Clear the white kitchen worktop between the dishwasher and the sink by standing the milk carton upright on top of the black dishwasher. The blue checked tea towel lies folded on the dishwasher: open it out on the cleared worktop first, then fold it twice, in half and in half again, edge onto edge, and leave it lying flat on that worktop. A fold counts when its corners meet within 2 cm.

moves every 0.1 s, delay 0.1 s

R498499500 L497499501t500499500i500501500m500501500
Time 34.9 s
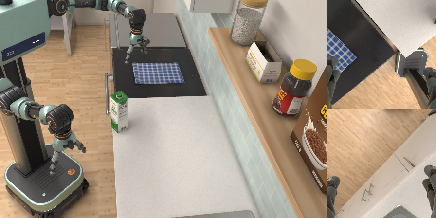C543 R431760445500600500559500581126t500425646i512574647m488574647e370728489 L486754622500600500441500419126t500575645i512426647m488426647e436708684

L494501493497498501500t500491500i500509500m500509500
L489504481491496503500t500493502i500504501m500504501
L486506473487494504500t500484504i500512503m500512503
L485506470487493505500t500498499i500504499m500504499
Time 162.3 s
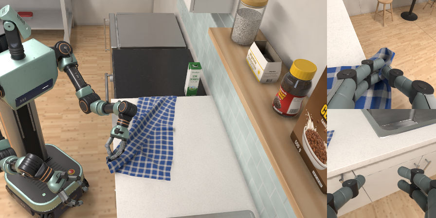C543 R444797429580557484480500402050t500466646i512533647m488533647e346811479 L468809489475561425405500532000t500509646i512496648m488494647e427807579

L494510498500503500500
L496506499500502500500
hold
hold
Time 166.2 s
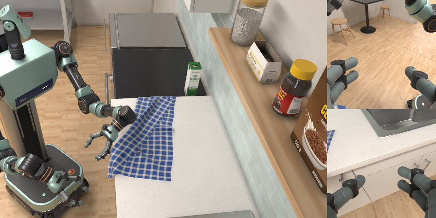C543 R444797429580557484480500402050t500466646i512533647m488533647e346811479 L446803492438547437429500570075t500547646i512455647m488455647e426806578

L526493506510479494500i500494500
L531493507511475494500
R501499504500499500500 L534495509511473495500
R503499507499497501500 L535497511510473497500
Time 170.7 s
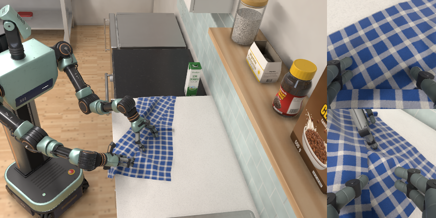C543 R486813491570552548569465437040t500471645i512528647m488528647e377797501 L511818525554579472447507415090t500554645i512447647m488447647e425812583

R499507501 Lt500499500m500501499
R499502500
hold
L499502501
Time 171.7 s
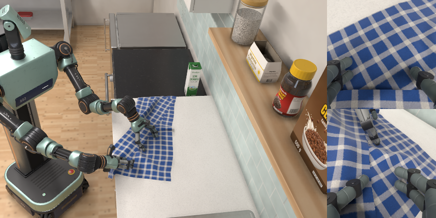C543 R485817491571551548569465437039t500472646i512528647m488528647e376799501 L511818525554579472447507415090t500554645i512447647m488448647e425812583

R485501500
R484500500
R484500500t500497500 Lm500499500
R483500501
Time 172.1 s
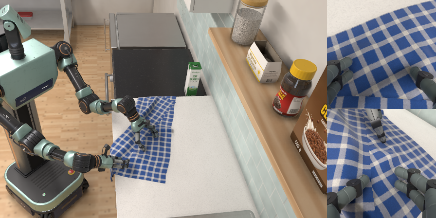C543 R479817491571552548569465437039t500472646i512528647m488528647e372806503 L511818525554579472447506415090t500554646i512447647m488447647e425812583

R484501501t500497500
R484501500t500497500
R483501500
R483501500 Lt500500499
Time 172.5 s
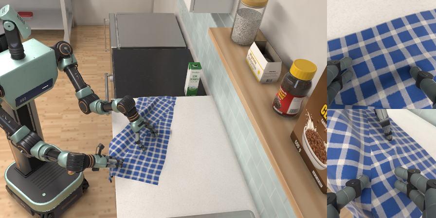C543 R472817491571551548569465437039t500472645i512528647m488528647e368811504 L511818525554579472447506415090t500554646i512447647m488447647e425812583

R487497499t500497501
R490490497t500501500
R494484495
R498479493
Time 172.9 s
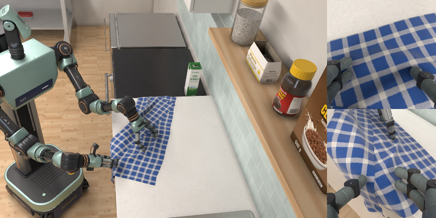C543 R467815490571552548569465437042t500469646i512528647m488528647e364815504 L511818525554580473447507415090t500554645i512447647m488447647e425812583

R500480494
R500484496t500501500 Lt500500501
R500491498
R500495499
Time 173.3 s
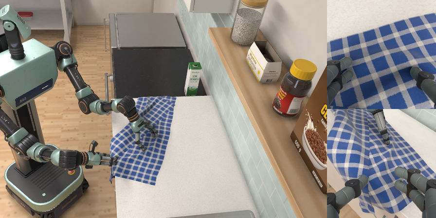C543 R467808487571552548569465437040t500471645i512528647m488528647e366811500 L511818525554580473447507415090t500554645i512447647m488447647e425812583

hold
hold
hold
Lm500501500
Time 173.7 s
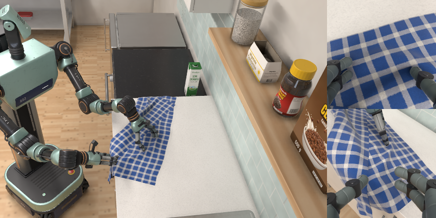C543 R467807487571552548569465437040t500471645i512528647m488528647e366811500 L511818525554580472447506415090t500554646i512447647m488447647e425812583

hold
hold
hold
hold
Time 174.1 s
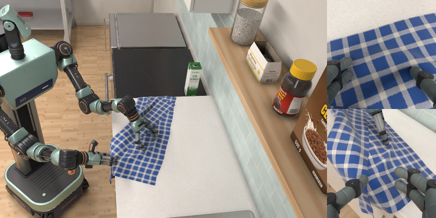C543 R467807487571552548569465437040t500471645i512528647m488528647e366811500 L511818525554580472447506415090t500554646i512447647m488447647e425812583

hold
R503501498500501500500
R507502494500502500500
R513504490500504500500
R517507487500506500500
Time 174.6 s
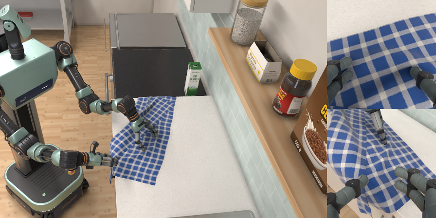C543 R469808486571552547568465436040t500471645i512528647m488528647e367810499 L511818525554579472447506415090t500554646i512447647m488447647e425812583

R519508486500507500500
R519509486499507500500
R514509489499505500500
R509510493500503500500
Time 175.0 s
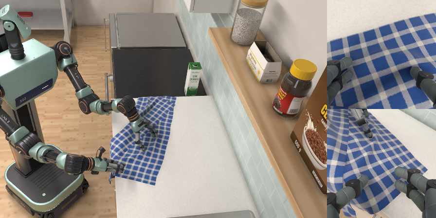C543 R477812479575552541562465430040t500471645i512528647m488528647e370805498 L511818525554580472447506415090t500554646i512447647m488447647e425812583

R503510497500502500500
R500509500
R499507501
R499505501 Lt500500499
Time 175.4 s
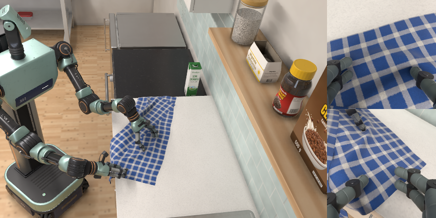C543 R480816477576552538560465428040t500471645i512528647m488528647e370805497 L511818525554580472447506415090t500554646i512447647m488447647e425812583

hold
hold
R501502499500501500500 L500502500500500499500
R504502499500502500500 L502502500
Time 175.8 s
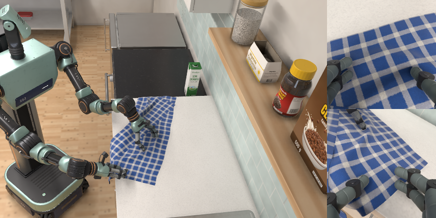C543 R479817477577552538560465428039t500472645i512528647m488528647e370805498 L511818525554579473447507415090t500554645i512447647m488447647e425812583

R507502498500503499500t500499501 L505502500500499499500t500499501
R510502498500504499500t500498501 L509502500500499498500m500499500
R512502498500506499500 L511502500499498497500
R514502497500507499500 L512503500499498497500
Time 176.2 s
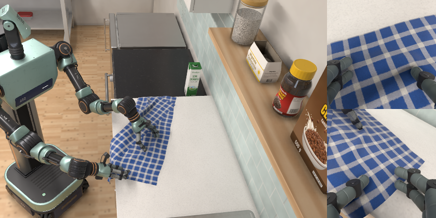C543 R482817476579551535556465425039t500472645i512528647m488528647e371804498 L513818525556578472448507415091t500555645i512447647m488447647e426812584

R515502497500508499500 L513503501499498497500
R516502497500509499500t500498500 L514502501499497496500t500498501
R515502497500510498500 L513502500499497496500m500501500
R515502497500510498500t500498500 L513502500499497496500t500497501
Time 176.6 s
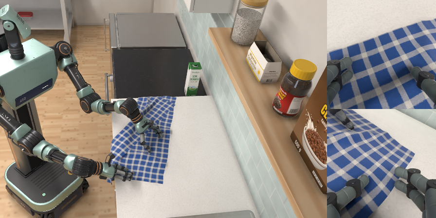C543 R489817475583549527547465419040t500471646i512528647m488528647e373802500 L518818525561574472451507413091t500555645i512447647m488447647e427811584

R515502497500511499500 L514502500500497496500
R516502497500511499500 L514502500500498496500t500497500
R516502497500511498500 L514503500499498496500
R515502497500512498500 L514503500499497496500
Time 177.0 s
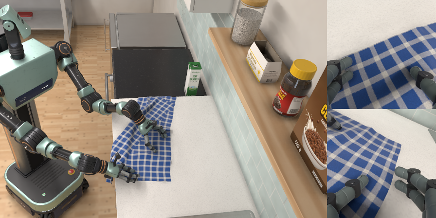C543 R495817473587547514533464413040t500471645i512528647m488528647e375801503 L524818524566570473455508411090t500554646i512447647m488447646e429810585

R515502498500512498500 L513502500500497496500
R515502497500511499500 L513502499500497496500t500499500
R513502497500510499500t500498501 L512502500500498497500
R511501498500508499500 L510502500500498497500t500500499
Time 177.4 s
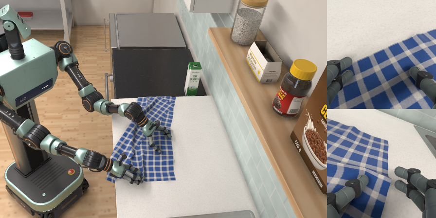C543 R502817471590544500517464408040t500471645i512528647m488528647e378798506 L530818524571566474459508409089t500553646i512447647m488447646e430809585

R508501499499506499500 L507502500
R505501500499504500500 L504502500501499499500
R502502501500502500500 Lt500500501
Lt500500501
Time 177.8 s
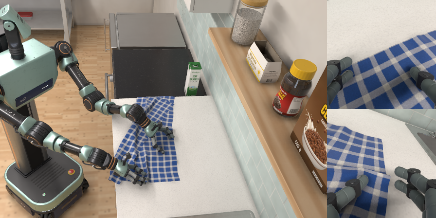C543 R506817470590543491508464407040t500471646i512528647m488528647e381795507 L534818523573563475461508408089t500554645i512447647m488447646e432808585

hold
Rt500499500
R498501501 Lt500504500i500497500m500496500
R497501500 Lt500505500
R495501500 Lt500506500i500497500
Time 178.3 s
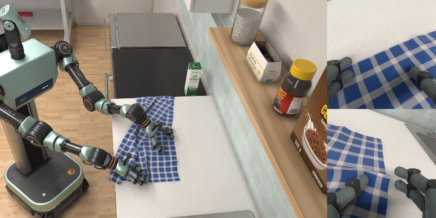C543 R506817470590543491508464407040t500471646i512528647m488528647e381795507 L534818523573563475461508408090t500554645i512447647m488447647e432808585

R491501500 L499501500t500507500i500497500m500497500
R489501499 L499499500t500507500
R490501499 L499494499
R492501500t500495500i500503500m500503500 L499487500
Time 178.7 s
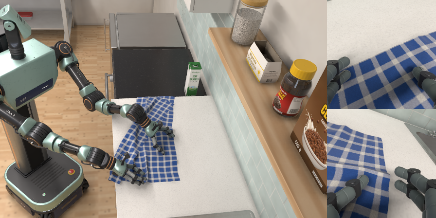C543 R504817470590543491507464407040t500471645i512528647m488528647e379799508 L534818524573563475461508408099t500559646i512443647m488443647e432808585

R494498500t500494500 L498481507501500502500t500499500
R494493501t500493500i500503500m500503500 L497479516501499505500t500498500
R493487502i500502500m500502500 L495481528503499509500t500497500
R491483503501499500500t500499500 L492485540504500513500
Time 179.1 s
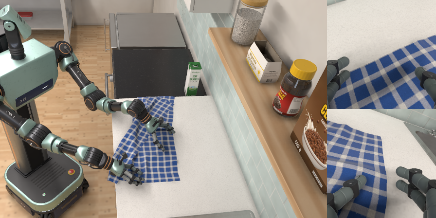C543 R501816469590543491508464407047t500466645i512531647m488531647e377802509 L533812526571566476461508408102t500561646i512443647m488442647e434805585

R485486505503497501500t500501500 L488491550506501517500
R480492507504496501500t500502500 L484496555507502520500
R478496507505495501500 L480498554507503521500
R476499508506494501500 L478500550508504521500
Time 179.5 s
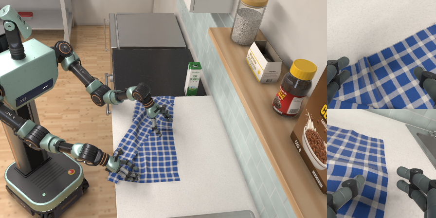C543 R496811472590544496511468406049t500466645i512532647m488532647e375806510 L528808547553583482459506409100t500559646i512443647m488442647e442804595

R475500508507494501500 L480505540507504518500
R474500508507494501500 L483510531505503515500
R476500508506494501500 L488515519503502510500
R478501507506495501500 L493517510502501505500
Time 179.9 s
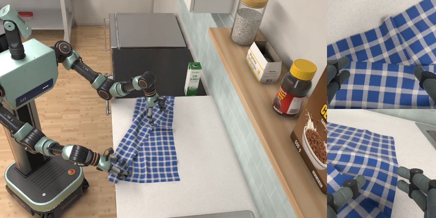C543 R485811475589546508520477405048t500466645i512532647m488532647e369812510 L520811565528595488452503412100t500559646i512443647m488442647e448802606

R483504505505496501500 L497516504
R488506504503497500500 L499511500
R493508502 L499507500
R497508500 L498503500
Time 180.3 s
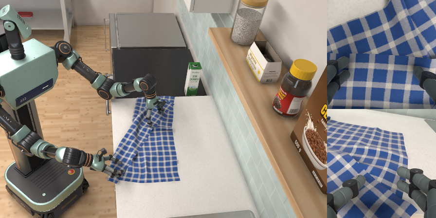C543 R478813478587546516526484405048t500466645i512532647m488532647e365817509 L518818568524597490451503413100t500559646i512443647m488442647e447805608

R499509500
R499509500
R499506500
R500504500
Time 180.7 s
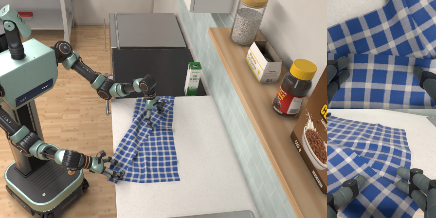C543 R477817478587546516526484405048t500466645i512532647m488532647e363818510 L518818568524596490452503413100t500559646i512443647m488442646e447805609

hold
hold
hold
R500500500 L501501500
R502500500 L503501499
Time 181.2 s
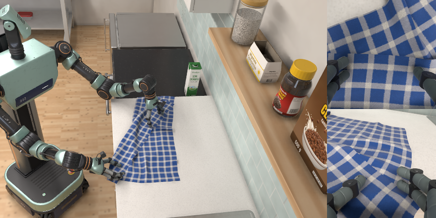C543 R477818478588545516526484405048t500467645i512532647m488532647e363818510 L518818568524596490452503413100t500559646i512443647m488442646e447805609

R505500499 L506501498500499498500
R508500499500501501500 L508501496499498498500
R510500499500502500500 L510501496499497498500m500501501
R512500499500502500500 L513501495499497497500
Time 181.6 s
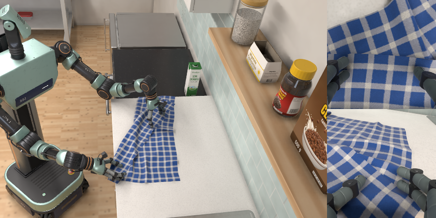C543 R479818478587546516526485405048t500467645i512532647m488532647e365817509 L521818567526596489453503412100t500559645i512443647m488442646e447804608

R512500498500502500500 L513501495499497497500
R512500497499502500500 L513502495499496497500
R511500498499502500500 L513502495499496496500m500502500
R512500499500502500500t500501501 L514501494499497496500
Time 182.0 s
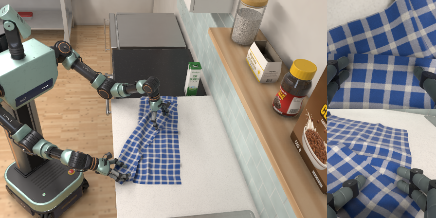C543 R485818477588546514523484404048t500467645i512532647m488532647e368813509 L526818565530595490457503410101t500559645i512443647m488441647e448801605

R513500498500502500500 L514502495499497497500m500502500
R513500498500502500500t500500501 L514502495499497497500
R511500498500502500500 L514502495499497497500t500499500
R511500498499502500500t500499500 L514502494499497497500
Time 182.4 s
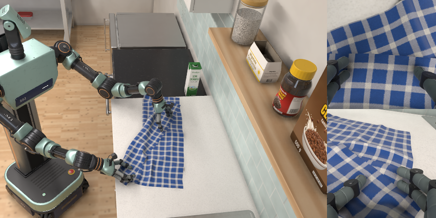C543 R491818476588546512521485403047t500468646i512532647m488532647e372809508 L533818563535593489462504408100t500560645i512443647m488442647e449798603

R512500498499503500500 L514501494499497496500
R512500498 L513502495499497496500
R512500498500502500500 L513502495499496497500
R512500498500502500500 L513501495499496497500
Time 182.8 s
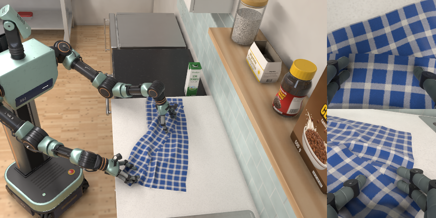C543 R496818475588546509518485403047t500467646i512532647m488532647e375804507 L539818560540591490466504406100t500559645i512443647m488442647e450795601

R512500499500502500500 L514501495500497497500
R511500499500502500500 L514502495500497497500
R509500499499502500500t500499499 L511502495499498497500
R507500499 L508501496499498497500
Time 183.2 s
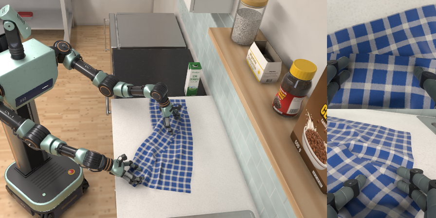C543 R501818474589546506515485402047t500467646i512532647m488532647e378798505 L545818558544590491471505404100t500559645i512443647m488442647e452789598

R505500499500501500500 L506501497500498498500
R503500499 L504501498
L502501499500499499500
R500500500
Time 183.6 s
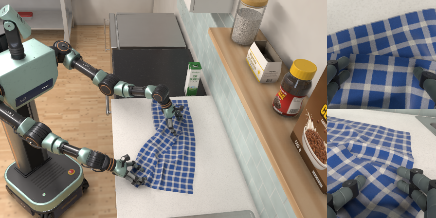C543 R504818474589546505513485402048t500467645i512532647m488532647e380794504 L548818557546588492473505404100t500559645i512443647m488442647e452786597

Rt500499501
hold
hold
L500501502
R499500499499501500500 L500501503
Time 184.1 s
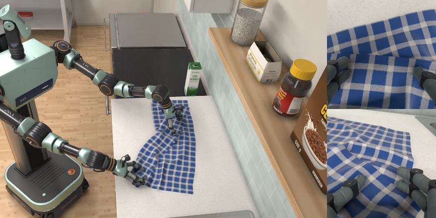C543 R505818473589546505513485402048t500467645i512532647m488532647e380794504 L549818557547588492474505404100t500559645i512443647m488442647e452787596

R499500498 L500501506500501500500
R499500498500501500500 L500502508
R499500496500502500500 L501502510500501500500
R499500495t500501500 L501502510m500499500
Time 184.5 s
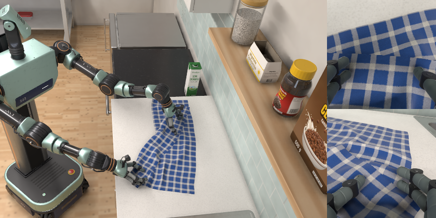C543 R505818473589546504512485402049t500466646i512532647m488532647e380793504 L549818559547588491473505404099t500559645i512443647m488444647e453788598

R499500495499502500500 L501502511500501500500m500498500
R499500496 L501502512m500497500
R499500497500501500500 L500502511500501501500t500499501
R499500497500502500500 L500502509m500497500
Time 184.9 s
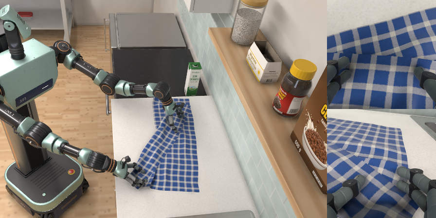C543 R505818471589546502510485402048t500466646i512532647m488532647e381793504 L550818563547588491471505404100t500560645i512443647m488444647e453789601

R499500497t500501500 L500502507
L500502506500500500500m500497500
Rt500502500 Lt500496501
R498500499 Lt500496500m500497499
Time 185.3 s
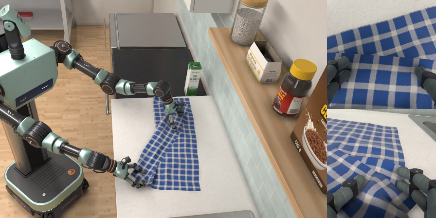C543 R505818470589546500508485401049t500466646i512532647m488532647e381792503 L550818565546588490471505405102t500561646i512443647m488443647e453790602

Lt500496500
Rt500503500 Lt500496500
Rt500503499 L499501502
R497497499 L499498502
R497493499t500503499 L499493502m500500501
R496486500 L499485501t500492501i500505501m500506501
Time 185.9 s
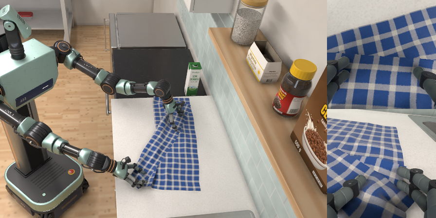C543 R505818469589546500508485401047t500468645i512532647m488532647e381792503 L550818566546588490471505405100t500558646i512443647m488441646e453790603

R493480500499500500500i500499500m500499500 L499479502t500485501i500512501m500514501
R490478499500502502500t500500501 L499478505t500474499i500521500m500523500
R487478498501503504500 L500481509500499500500t500502499i500503499m500503499
R484481496501504507500t500504499i500496499m500496499 L502487513500498500500t500508499i500498499m500499499
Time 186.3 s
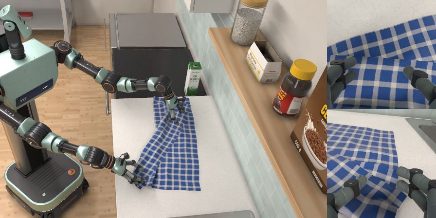C543 R502810469588548498506485401045t500469645i512531647m488531647e380794504 L551810567546588490471505404065t500539646i512457647m488457647e455787603

R481485495500505509500t500501500i500498500m500498500 L503492516501497500500t500511499i500498499m500498499
R479487494500506511500t500504499i500497499m500497499 L503495518501497501500t500501500m500502500
R478489493501507512500t500499500i500500501m500500501 L503496519500497501500t500495500i500505500m500505500
R481490493501507510500 L503496520500497500500t500494500i500505500m500505500
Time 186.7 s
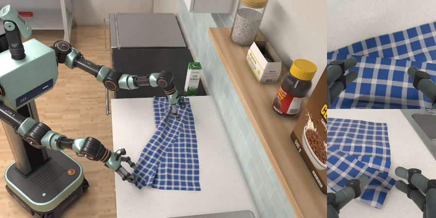C543 R494805466579560492501486401040t500471645i512528646m488529646e380795505 L553807574545589493475505403077t500549646i512455646m488455646e456784605

R484492495501506508500i500501500m500501500 L503497520501498500500t500491500i500505500m500505500
R488494497501503506500 L503497519501498500500t500491500i500505500m500505500
R492496498501502504500 L504496519500497500500t500494500i500505500m500505500
R495497498500501502500 L503496518500497501500t500496500i500505500m500505500
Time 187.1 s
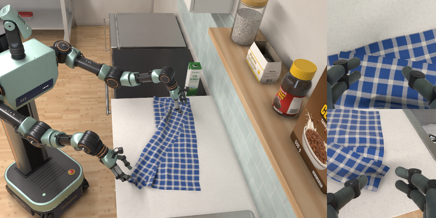C543 R488802464571569488495488401042t500470645i512529646m488529646e381793505 L555806583546589495478506403062t500540646i512460646m488461646e458784610

L503496519501497501500t500495500i500508500m500505500
R498499500 L503496519501497500500t500495500i500505500m500505500
L503496519501497500500t500495500i500505500m500505500
L502497517t500495500i500504500m500505500
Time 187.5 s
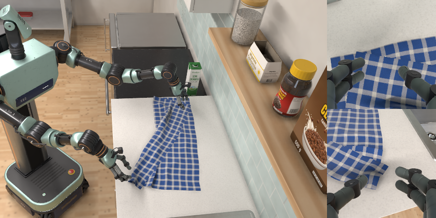C543 R488802464571570487494488401042t500470645i512529646m488529646e381793505 L557805592545589498483506402051t500534646i512467647m488466646e459781613

L502497514500498500500t500495499m500503500
L501498510500498500500t500486496i500511498m500510498
L500498506t500496500i500503500m500503500
L499498503t500502501i500499501m500500501
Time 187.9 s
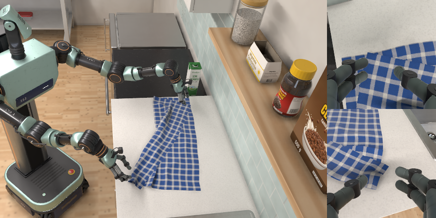C543 R488802464571570487494488401042t500470645i512529646m488529646e381793505 L559805597544590499485506401034t500525644i512474646m488473646e460780616

Li500496501m500497501
hold
Lt500502500
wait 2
L497498499
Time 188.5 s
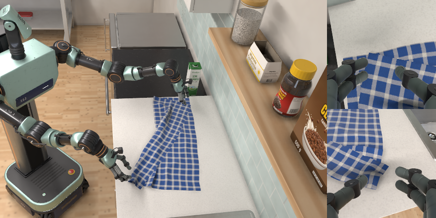C543 R488802464571570487494488401042t500470645i512529646m488529646e381793505 L559805598544590499485507401042t500530645i512471647m488471647e460779616

L496498499
R497499500 L496498499
hold
hold
